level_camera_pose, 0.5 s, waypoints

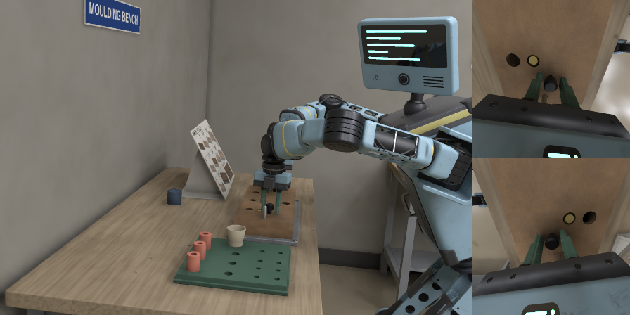R 174 460 1800, 0 100 0, -100 0 -7, 33. L 135 460 1518, 0 100 0, 95 0 -32, 33. Base. Camera 519, 1 19 98, 100 -6 0
R543615700500600500400500493033 L534615630500600500595500468033 B500500500

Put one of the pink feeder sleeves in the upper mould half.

R544612700500600501400500493033 L534612630500600500595500467033
